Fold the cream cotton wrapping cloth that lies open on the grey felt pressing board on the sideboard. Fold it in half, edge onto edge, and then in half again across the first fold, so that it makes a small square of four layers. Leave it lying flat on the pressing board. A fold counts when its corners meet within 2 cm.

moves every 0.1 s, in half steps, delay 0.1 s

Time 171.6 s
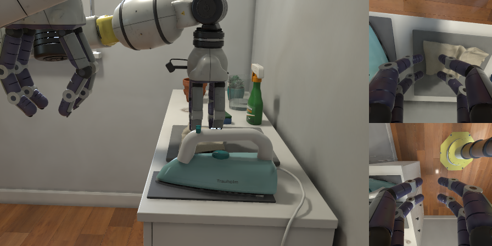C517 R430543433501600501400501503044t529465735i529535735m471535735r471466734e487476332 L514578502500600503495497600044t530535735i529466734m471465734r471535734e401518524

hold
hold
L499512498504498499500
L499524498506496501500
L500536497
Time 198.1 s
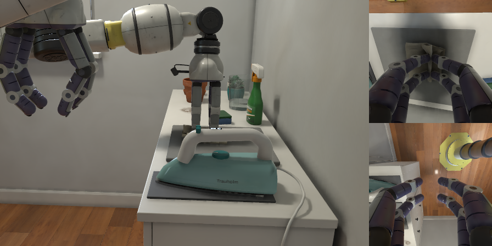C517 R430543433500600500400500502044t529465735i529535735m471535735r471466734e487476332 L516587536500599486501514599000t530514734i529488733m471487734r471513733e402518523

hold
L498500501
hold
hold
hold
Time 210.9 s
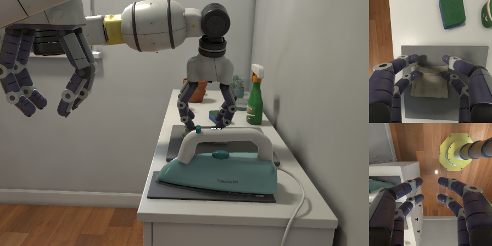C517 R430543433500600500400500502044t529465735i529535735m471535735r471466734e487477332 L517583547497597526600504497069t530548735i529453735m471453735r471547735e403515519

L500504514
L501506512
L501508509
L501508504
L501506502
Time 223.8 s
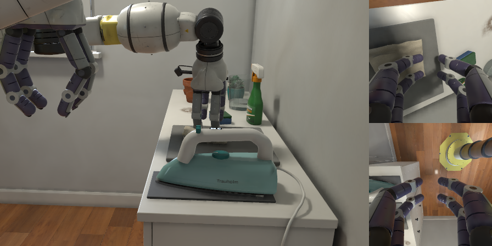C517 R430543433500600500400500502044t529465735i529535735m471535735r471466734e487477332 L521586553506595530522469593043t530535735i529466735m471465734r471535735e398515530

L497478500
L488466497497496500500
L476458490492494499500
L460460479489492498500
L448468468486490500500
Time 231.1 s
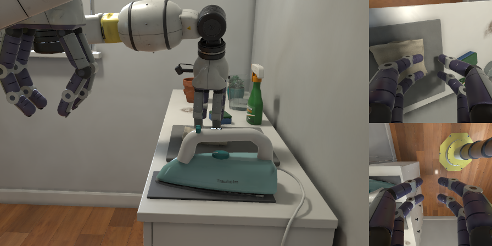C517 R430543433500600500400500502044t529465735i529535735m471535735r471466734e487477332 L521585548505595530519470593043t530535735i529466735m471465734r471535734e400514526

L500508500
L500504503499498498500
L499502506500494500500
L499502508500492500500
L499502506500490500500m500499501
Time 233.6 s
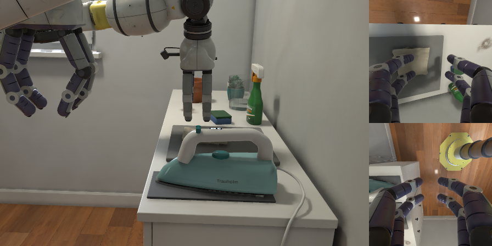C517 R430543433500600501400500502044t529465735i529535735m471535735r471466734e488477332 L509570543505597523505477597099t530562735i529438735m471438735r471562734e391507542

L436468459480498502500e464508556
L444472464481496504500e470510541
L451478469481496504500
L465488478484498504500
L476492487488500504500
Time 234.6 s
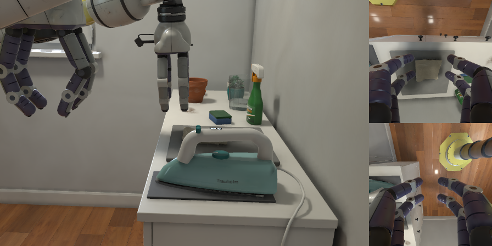C517 R430543433500600500400500502044t529465735i529535735m471535735r471466734e487477332 L492562532506600507502493600099t530562735i529437735m471437735r471562734e378509561

L470472509499500498500t500513500i500487500m500487500r500513500e474472526
L452454515500500497500e449454542
L440444516499500496500e447454546
L436442517e441452545
L435442519497500500500e440448540
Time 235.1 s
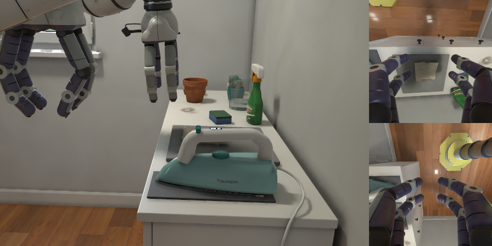C517 R430543433500600500400500502044t529465735i529535735m471535735r471466734e487477332 L481553535509599508502492600124t530575735i529425735m471425735r471575734e369502568

L438446517497500500500e446460534
L444452515
L459466512497500502500
L474478509497500502500
L488490504
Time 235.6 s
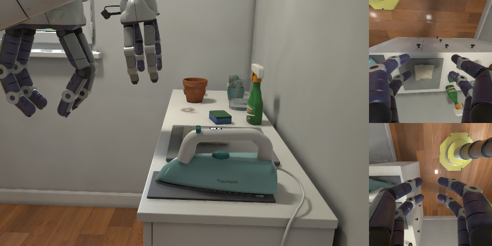C517 R430543433500600500400500502044t529465735i529535735m471535735r471466734e487477332 L468541539512599507501492600125t530575735i529425735m471425735r471575734e355493577

hold
L500500500
hold
hold
hold
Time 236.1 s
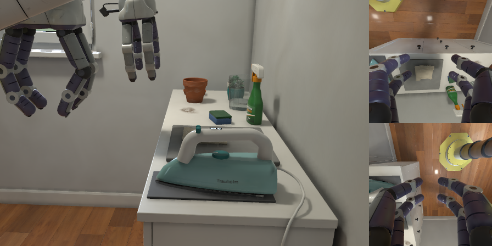C517 R430543433500600500400500502044t529465735i529535735m471535735r471466734e487477332 L467540539510599506501493600125t530575735i529425735m471425735r471575734e355492577

hold
hold
hold
hold
hold
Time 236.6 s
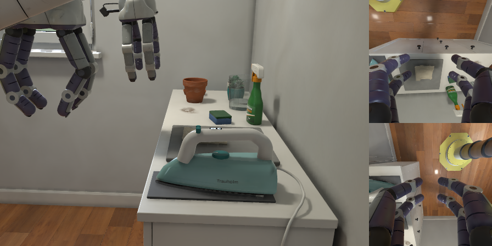C517 R430543433500600500400500502044t529465735i529535735m471535735r471466734e487477332 L467540539510599507501493600125t530575735i529425735m471425735r471575734e355492577

hold
hold
hold
hold
hold
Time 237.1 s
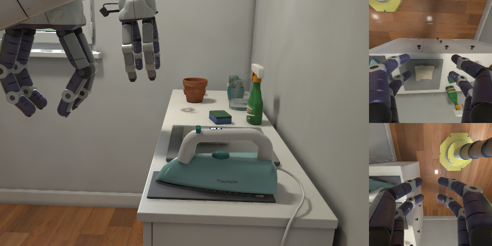C517 R430543433500600500400500502044t529465735i529535735m471535735r471466734e487477332 L467540539510599507501493600125t530575735i529425735m471425735r471575734e355492577

done
